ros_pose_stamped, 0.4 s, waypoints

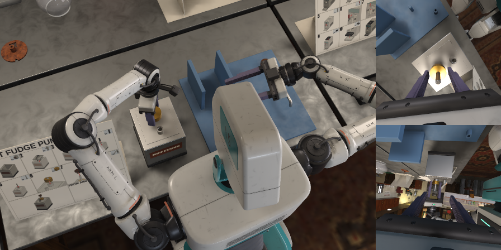R 370 -173 273, 22 93 -29, -97 23 0, 75. L 451 78 191, 0 0 -100, -84 54 0, 61. Base. Camera -189 240 1460, 39 -18 -90, -42 -91 -1
right_pose: {position: {x: 0.3705, y: -0.1732, z: 0.2725}, orientation: {x: -0.498, y: 0.631, z: 0.367, w: 0.468}}
right_gripper: {position: 0.0751}
left_pose: {position: {x: 0.4514, y: 0.0782, z: 0.1910}, orientation: {x: -0.481, y: 0.877, z: -0.002, w: 0.001}}
left_gripper: {position: 0.0612}
base: {forward: 0.0000, left: 0.0000, turn_left: 0.000}

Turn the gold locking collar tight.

right_pose: {position: {x: 0.3705, y: -0.1733, z: 0.2725}, orientation: {x: -0.498, y: 0.632, z: 0.367, w: 0.467}}
left_pose: {position: {x: 0.4505, y: 0.0788, z: 0.1910}, orientation: {x: -0.750, y: 0.661, z: -0.002, w: 0.002}}
base: {forward: 0.0001, left: 0.0000, turn_left: 0.000}
